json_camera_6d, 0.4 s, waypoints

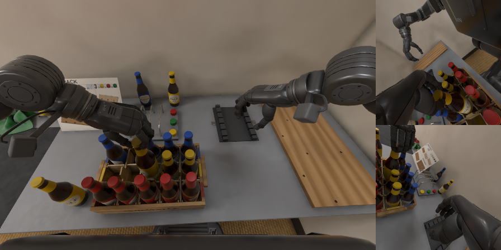R 178 -15 432, -3 59 80, -70 -59 41, 43, tips 15 18 125, 21 76 125, 3 76 125, -13 76 121, -27 79 109. L -135 50 385, 4 57 82, -100 6 1, 18, tips 15 -31 124, 22 -63 125, 4 -65 125, -13 -59 122, -28 -62 109. Base. Head 0 52. Camera 1433, 0 -61 -79
{"right": {"position": [0.178, -0.015, 0.432], "rotation": [-0.714, 0.552, -0.431, -0.700, -0.585, 0.410], "gripper": 0.043, "thumb": [0.015, 0.018, 0.125], "index": [0.021, 0.076, 0.125], "middle": [0.003, 0.076, 0.125], "ring": [-0.013, 0.076, 0.121], "little": [-0.027, 0.079, 0.109]}, "left": {"position": [-0.135, 0.050, 0.385], "rotation": [0.048, 0.820, -0.570, -0.998, 0.064, 0.007], "gripper": 0.018, "thumb": [0.015, -0.031, 0.124], "index": [0.022, -0.063, 0.125], "middle": [0.004, -0.065, 0.125], "ring": [-0.013, -0.059, 0.122], "little": [-0.028, -0.062, 0.109]}, "base": [0.000, 0.000, 0.000], "head": [0.001, 0.900]}

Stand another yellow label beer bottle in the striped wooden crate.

{"right": {"position": [0.178, -0.015, 0.432], "rotation": [-0.714, 0.552, -0.431, -0.700, -0.586, 0.409], "gripper": 0.043, "thumb": [0.015, 0.018, 0.124], "index": [0.021, 0.075, 0.125], "middle": [0.004, 0.076, 0.125], "ring": [-0.013, 0.076, 0.121], "little": [-0.027, 0.078, 0.109]}, "left": {"position": [-0.135, 0.053, 0.389], "rotation": [0.048, 0.821, -0.570, -0.998, 0.064, 0.008], "gripper": 0.004, "thumb": [0.016, -0.044, 0.120], "index": [0.020, -0.057, 0.123], "middle": [0.004, -0.056, 0.122], "ring": [-0.013, -0.060, 0.122], "little": [-0.028, -0.063, 0.109]}, "base": [0.000, 0.000, 0.000], "head": [-0.002, 0.900]}
